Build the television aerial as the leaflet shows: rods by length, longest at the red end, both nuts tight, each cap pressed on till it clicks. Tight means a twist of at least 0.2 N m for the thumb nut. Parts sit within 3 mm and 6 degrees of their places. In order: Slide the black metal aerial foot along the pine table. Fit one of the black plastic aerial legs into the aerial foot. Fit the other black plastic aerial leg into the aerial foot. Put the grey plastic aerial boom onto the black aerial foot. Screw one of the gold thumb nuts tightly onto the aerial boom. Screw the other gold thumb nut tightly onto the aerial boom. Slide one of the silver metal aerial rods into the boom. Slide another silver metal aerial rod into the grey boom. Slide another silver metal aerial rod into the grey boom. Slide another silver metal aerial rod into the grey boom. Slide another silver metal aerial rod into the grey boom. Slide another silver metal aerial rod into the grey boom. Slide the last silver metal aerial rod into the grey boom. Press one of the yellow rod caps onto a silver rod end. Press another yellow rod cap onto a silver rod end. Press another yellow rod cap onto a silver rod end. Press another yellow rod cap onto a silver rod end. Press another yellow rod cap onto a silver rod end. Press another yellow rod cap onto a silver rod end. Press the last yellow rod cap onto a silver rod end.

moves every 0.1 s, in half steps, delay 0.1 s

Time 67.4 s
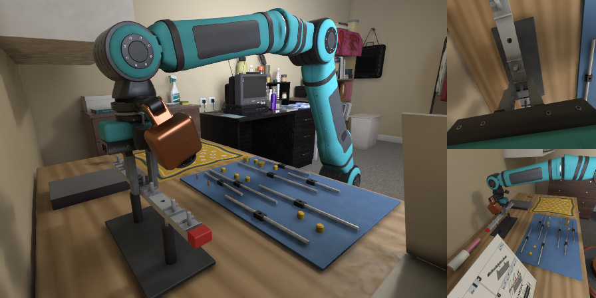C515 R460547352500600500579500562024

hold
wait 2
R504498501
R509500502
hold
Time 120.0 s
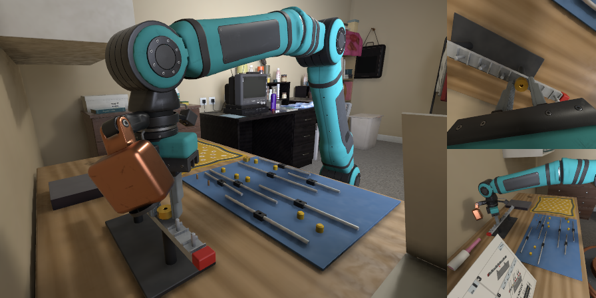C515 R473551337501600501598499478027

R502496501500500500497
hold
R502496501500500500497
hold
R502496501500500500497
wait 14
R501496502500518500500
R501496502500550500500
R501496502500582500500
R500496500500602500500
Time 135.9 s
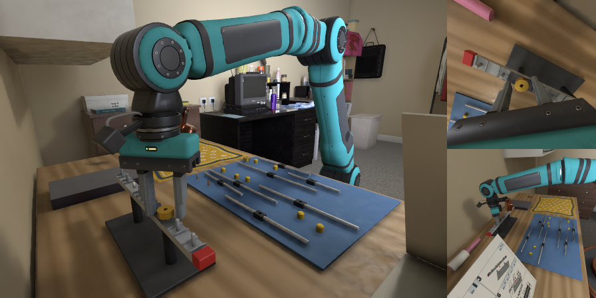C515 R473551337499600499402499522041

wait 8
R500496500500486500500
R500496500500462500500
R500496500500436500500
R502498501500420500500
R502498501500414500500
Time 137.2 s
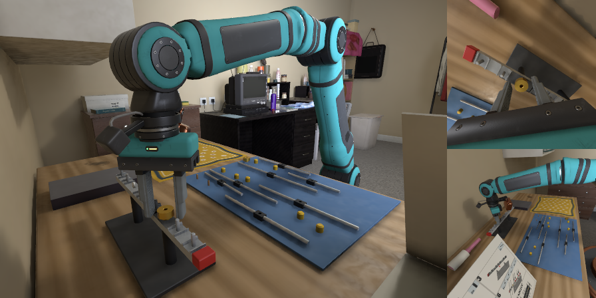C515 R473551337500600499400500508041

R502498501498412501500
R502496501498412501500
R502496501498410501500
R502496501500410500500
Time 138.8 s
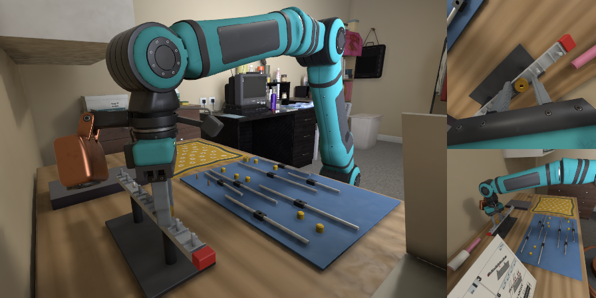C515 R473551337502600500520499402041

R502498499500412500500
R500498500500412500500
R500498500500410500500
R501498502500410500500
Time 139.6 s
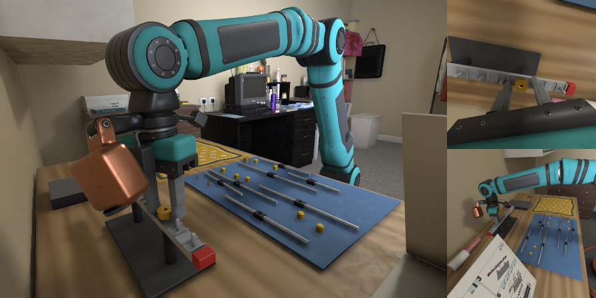C515 R474551337501600501590499457041

R502498501500474500500
hold
hold
hold
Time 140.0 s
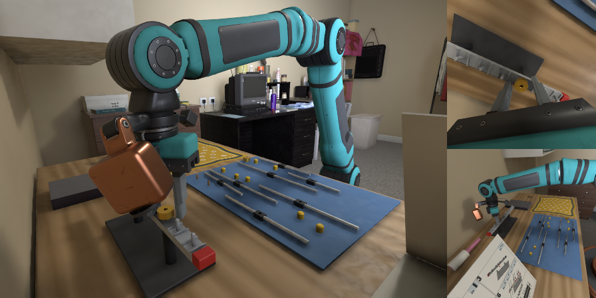C515 R474551337501600501598499478041

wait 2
R500496500500500500497
hold
R500496500500500500497
hold
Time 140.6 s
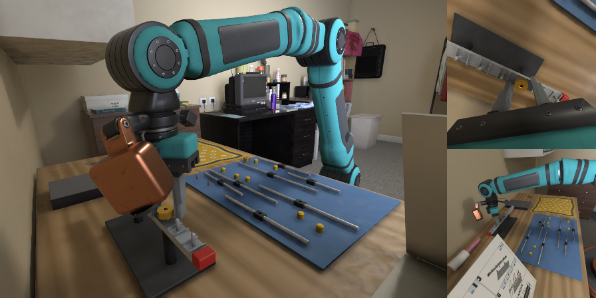C515 R474551337501600501598499479038

R502498501500500500497
hold
R502498501500500500497
hold
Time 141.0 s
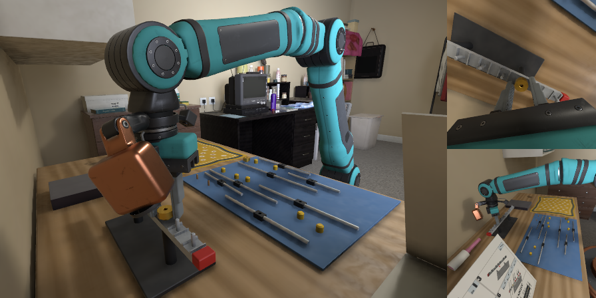C515 R474551337501600502598499479032

R502496501500500500497
hold
R502496501500500500497
hold
R502496501500500500497
hold
R502496501500500500497
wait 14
R502498499500518500500
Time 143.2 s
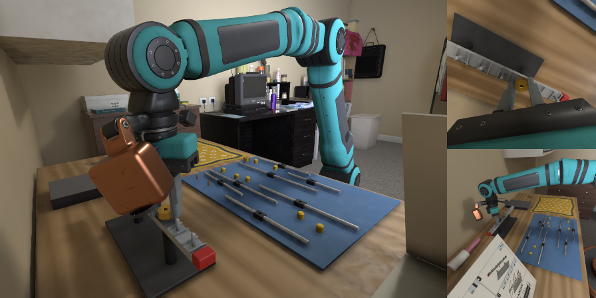C515 R473551337501600502598499478026

R502498499500550500500
R502498499500582500500
R502498499500602500500
R502498499500612500500
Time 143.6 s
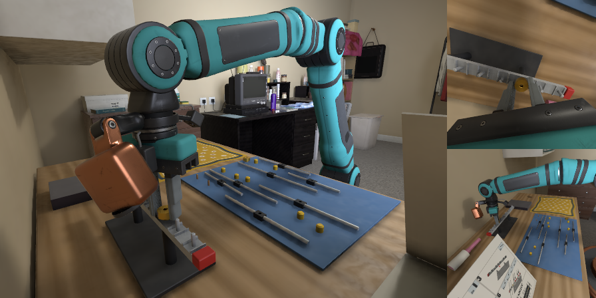C515 R473551337502600501589499455026

R501498502500614500500
R501498502500616500500
R501498502500616500500
R502498499500616500500
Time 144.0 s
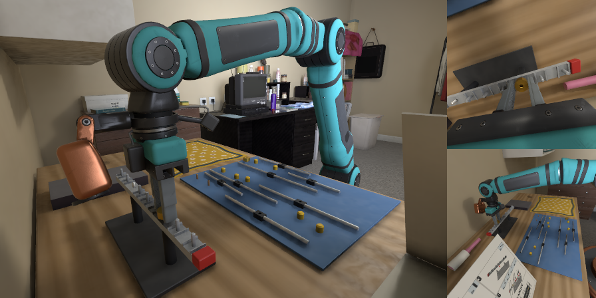C515 R473551337502600500549499413026

R502498499500614500500
R502498499500614500500
R502498499500614500500
R501498502501616502500
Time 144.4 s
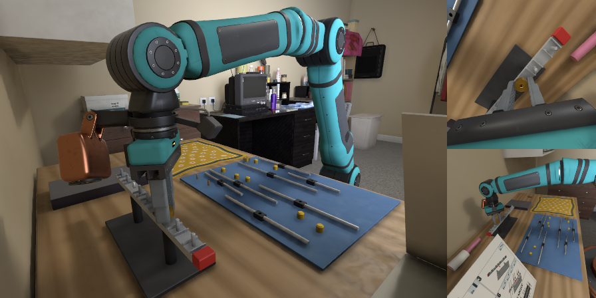C515 R473551337502600499492499400026

R501498502500616500500
R501498502500616500500
R501498502500616500500
R501496502502616499500
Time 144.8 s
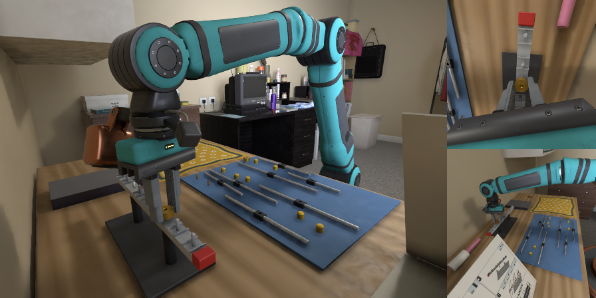C515 R473551337501600498437499422026

R502496499502614499500
R502496499502614499500
R502496499500614500500
R502496501500616500500
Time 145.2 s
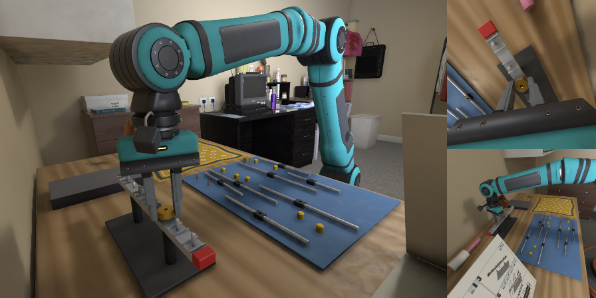C515 R473551337500600498404499471026

R501496502500598500500
R501496502500566500500
hold
hold
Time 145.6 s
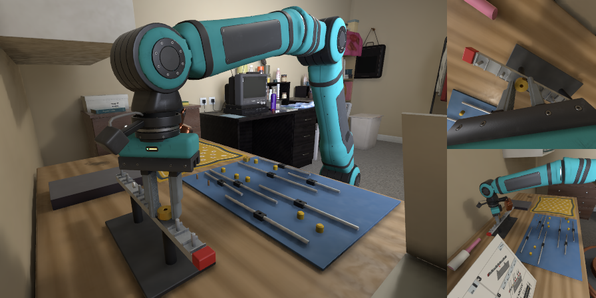C515 R473551337499600499402499519026

hold
hold
hold
R502498501500500500515
hold
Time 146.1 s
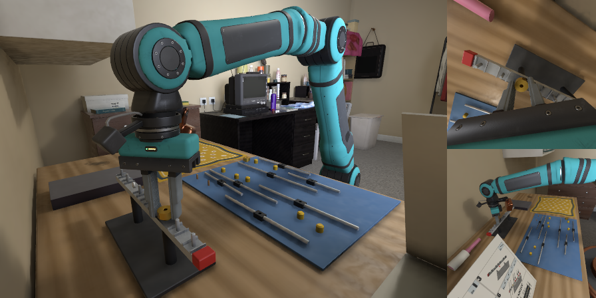C515 R473551337499600499402499522026

hold
hold
hold
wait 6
R500496500500486500500
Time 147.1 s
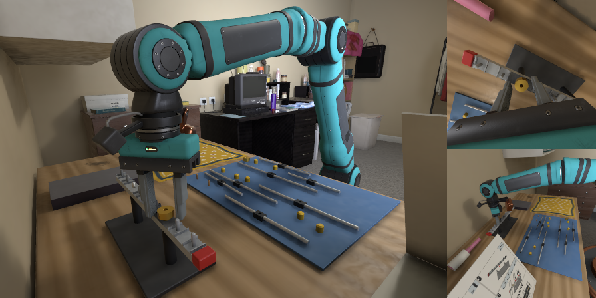C515 R473551337499600499402500522041

R500496500500462500500
R500496500500436500500
R502498501500420500500
R502498501500414500500
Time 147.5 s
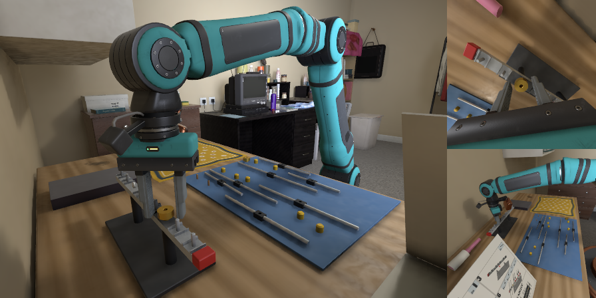C515 R473551337500600499400500503041

R502498501498412501500
R502496501498412501500
R502496501498410501500
R502496501500410500500
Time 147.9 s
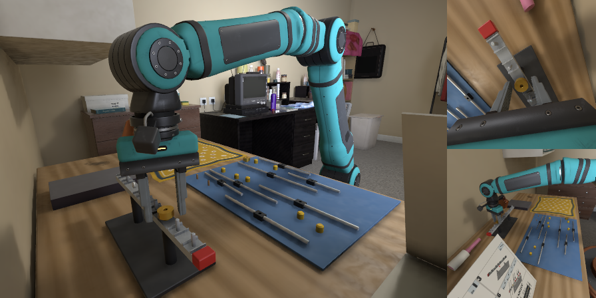C515 R473551337501600498409500458041

R502498501500410500500
R502498501500410500500
R502498501498412501500
R502498501498412501500
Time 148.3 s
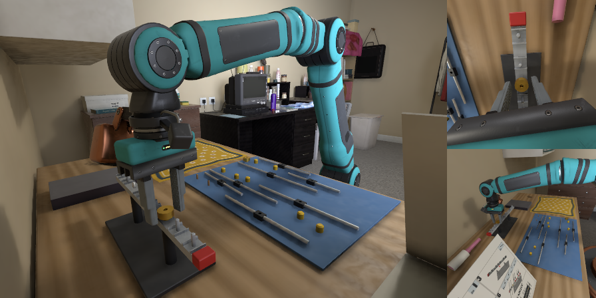C515 R473551337502600499438500422041

R502498501498412501500
R502498501501410502500
R502496499501410502500
R502496499500410500500
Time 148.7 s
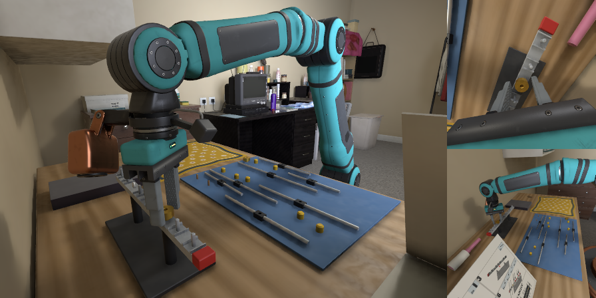C515 R473551337502600499479499402041

R500496500500410500500
R501498502500410500500
R501498502498410501500
R502498501498412501500
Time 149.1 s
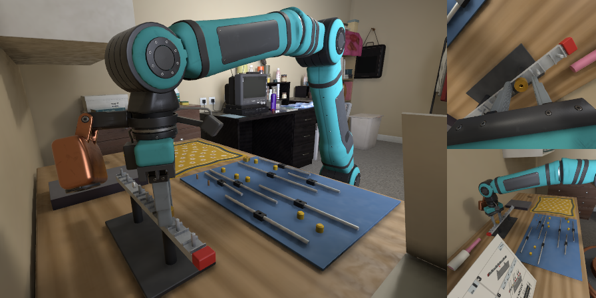C515 R473551336502600500526500403041

R502496501500412500500
R502496501500412500500
R502498501500410500500
R501498502500410500500
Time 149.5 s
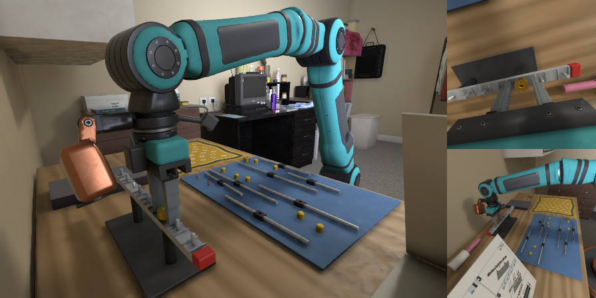C515 R474551337502600501566499425041

R501498502500410500500
R501496502500410500500
R502496501499424498500
hold
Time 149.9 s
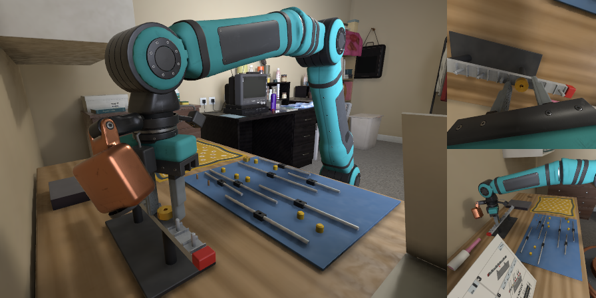C515 R473551337501600502593500463041

hold
R501498502500490500500
hold
hold
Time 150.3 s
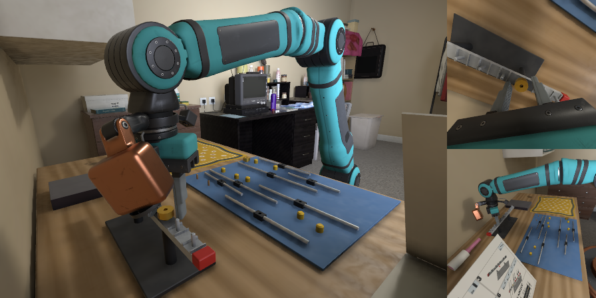C515 R474551337502600502598499478041

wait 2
R502498499500500500497
hold
R502498499500500500497
R502496501500500500497
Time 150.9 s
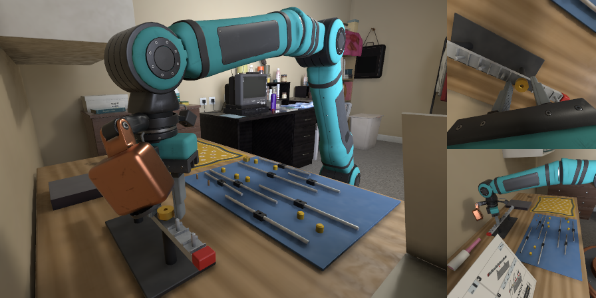C515 R473551337502600502598499479038

R502496501498500501497
R502496501498500501497
R502496501500500500497
R502498501500500500497
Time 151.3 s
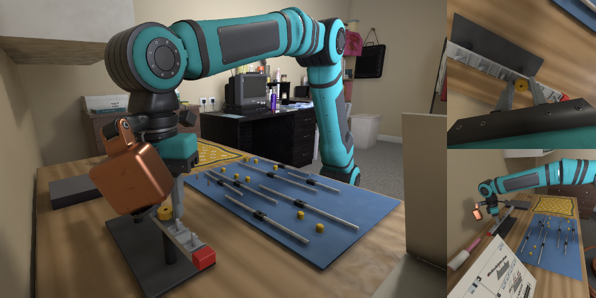C515 R474551337501600501598499479032

R502498499500500500497
R500498500500500500497
R500496500500500500497
R502496501500500500497
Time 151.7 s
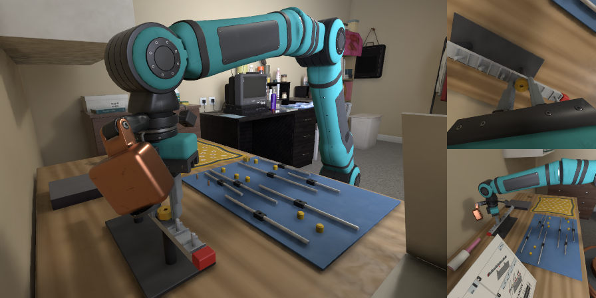C515 R474551337502600501598499479027

hold
R502496501500500500497
hold
R502496501500500500497
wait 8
R502496499
hold
hold
hold
hold
hold
hold
hold
R502496501500518500500
R502496501500550500500
R502496501500582500500
R502496501500602500500
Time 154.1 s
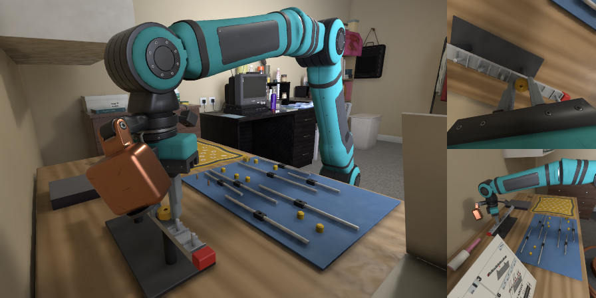C515 R474551337502600502596499472026

R502496501500612500500
R502496499500614500500
R502496499500616500500
R502496499500616500500
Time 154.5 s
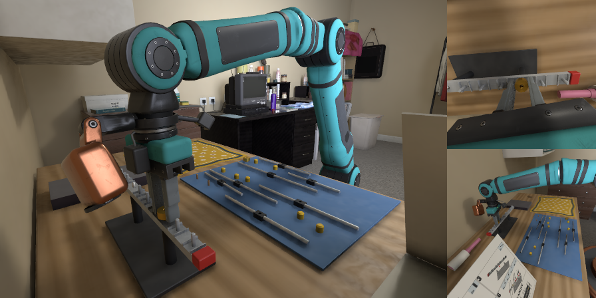C515 R474551337502600500568499426026

R502496499500616500500
R502496499500614500500
R502496501500614500500
R502496501500614500500
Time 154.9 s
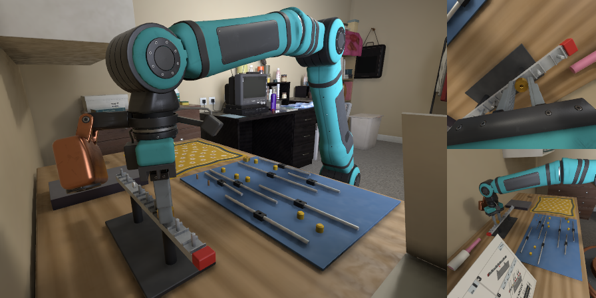C515 R473551337502600499514499401026

R502496501502616499500
R502496499502616499500
R500496500502616499500
R500496500500616500500
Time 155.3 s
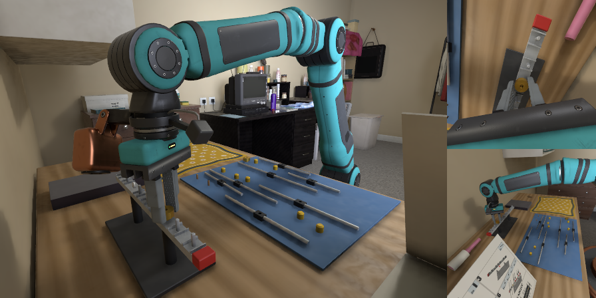C515 R473551337502600498456499410026

R500496500500616500500
R500496500500616500500
R501496502502614499500
R501496502502614499500
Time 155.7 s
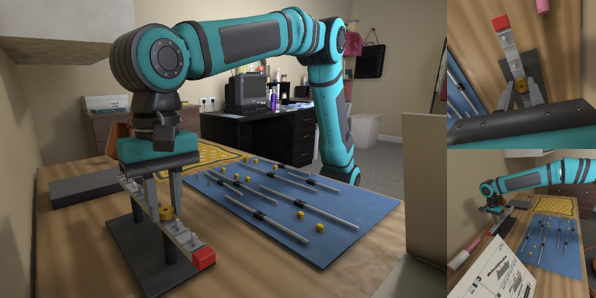C515 R473551337500600498413499451026

R501496502502614499500
R502496501500598500500
R502496501500566500500
hold
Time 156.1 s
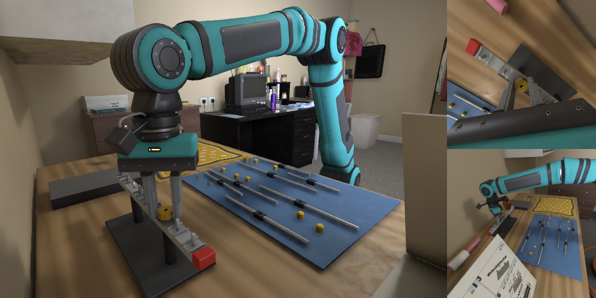C515 R473552337499600498400499507026

hold
hold
hold
hold
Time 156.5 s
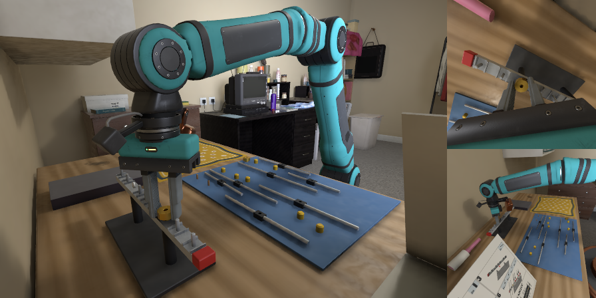C515 R473552337499600498402499521026

R502496501500500500515
hold
hold
hold
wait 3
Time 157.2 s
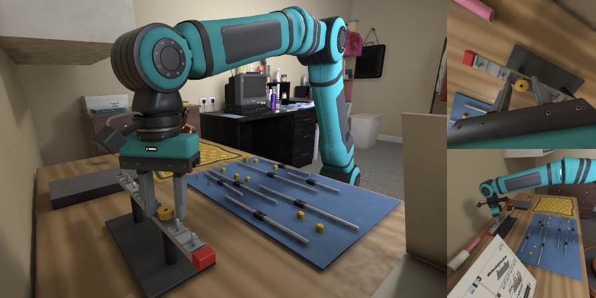C515 R473551337499600498402499521041

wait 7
R501498502500500500497
hold
R500498500500500500497
R502498499500500500497
R502498499500500500497
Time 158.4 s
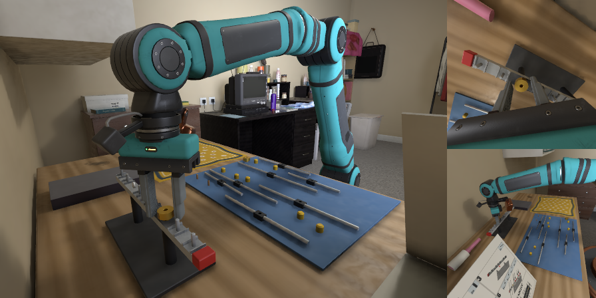C515 R473551337499600498402500521035

R502498501500500500497
R502496501500500500497
R502496501500500500497
R502496501500500500497
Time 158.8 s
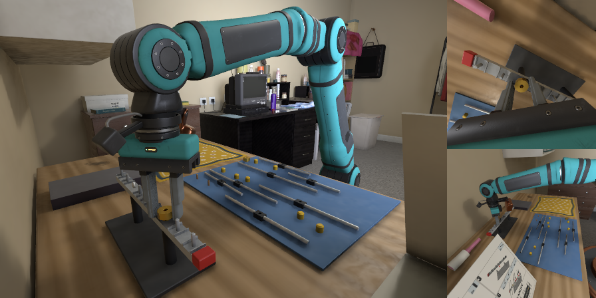C515 R473552337499600499402500521029

R502498501500500500497
R501498502500500500497
R502498501500500500497
hold
R502498501500500500497
hold
R500498500500500500497
hold
hold
hold
R502496501
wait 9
R502498501500500500515
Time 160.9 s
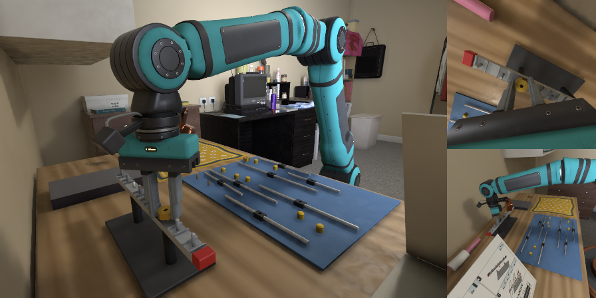C515 R473551337499600499402500521026

hold
hold
hold
hold
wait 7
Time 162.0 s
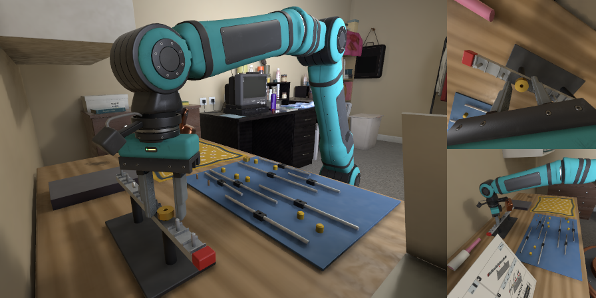C515 R473552337499600499402500521041

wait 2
R500496500500486500500
R500496500500462500500
R500496500501436502500
R502498501501420502500
R502498501501414502500
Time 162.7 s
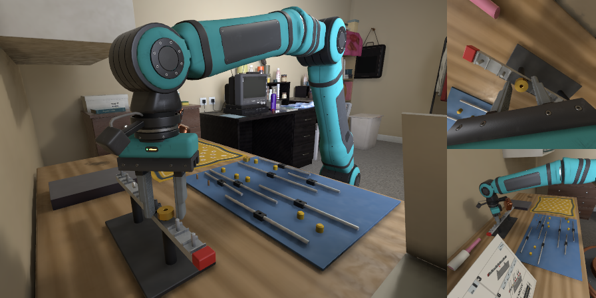C515 R473551337500600499400500508041

R502498501501412502500
R502496501501412502500
R502496501501410502500
R502496501501410502500
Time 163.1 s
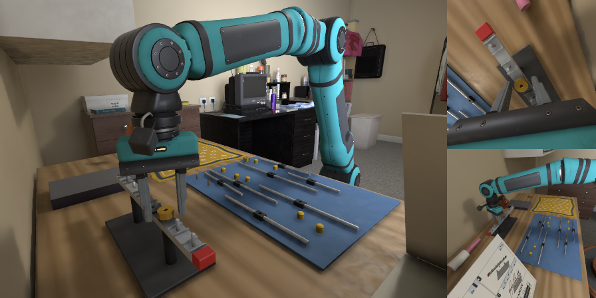C515 R473552337499600499407499463041

R502496501501410502500
R502498501501412502500
R502498501501412502500
R501498502501412502500
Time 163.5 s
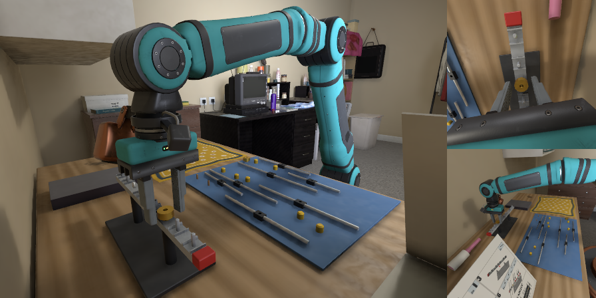C515 R473551337499600499433499425041

R500496500500410500500
R500496500500410500500
R502496499500410500500
R502498501501410502500
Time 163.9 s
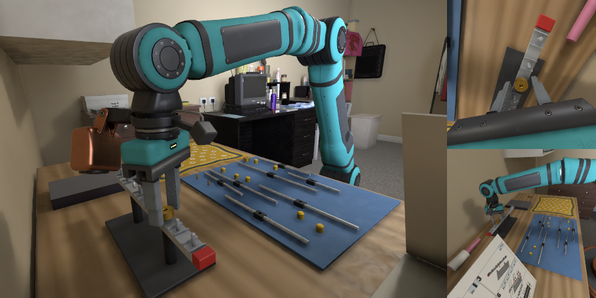C515 R473551336499600499474499403041

R502498501501410502500
R502498501501410502500
R502498501501412502500
R502496501501412502500
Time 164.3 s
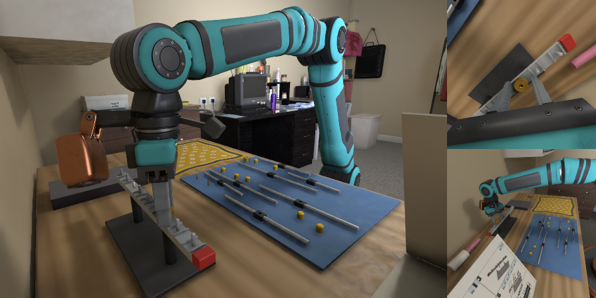C515 R473551336499600499520499402041

R501496502501412502500
R501496502501410502500
R501498502500410500500
R500498500500410500500
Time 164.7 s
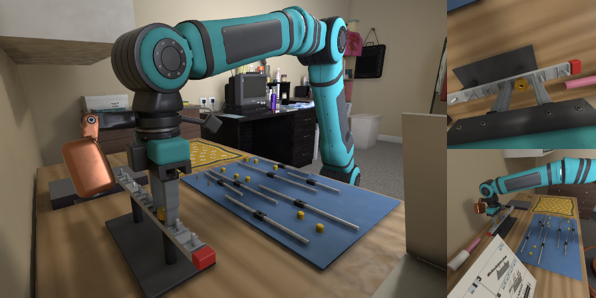C515 R473551336499600499562500421041

R502498499500410500500
R502496499501410502500
R502496499501424502500
hold
